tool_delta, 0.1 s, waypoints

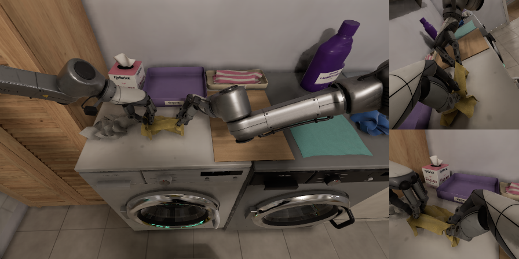R -50 471 451, -58 81 -9, -15 0 99, 0, tips 17 42 135, 26 53 135, 6 54 137, -11 51 132. L -169 468 444, 9 100 4, -93 10 -36, 0, tips 19 -51 131, 25 -64 136, 6 -60 134, -11 -57 131. Base. Head 0 49. Camera 559, 0 76 66, 100 0 0

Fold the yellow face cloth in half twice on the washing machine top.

R500500500500500500500t504533486i494484493m499490495r500501500 L500500500500500499500t501483492i497516494m500505498r500499500 B500500500 E502502
